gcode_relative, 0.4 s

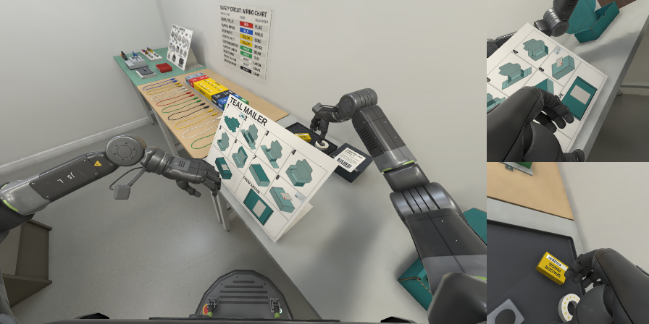R 637 -302 952, -1 1 -100, 100 5 -1, 63, tips 15 8 124, 21 86 126, 4 86 125, -12 87 121, -27 88 109. L 342 114 966, 0 -26 -96, 0 96 -26, 38, tips 15 -20 124, 21 -73 125, 4 -73 125, -12 -73 121, -28 -75 109. Base. Camera 92 1 1384, 67 1 -75, 1 -100 0

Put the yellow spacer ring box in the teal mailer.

T1 G91 G1 X63.5 Y14.7 Z-36.1 A-0.4 B0.1 C-0.4 S63.5
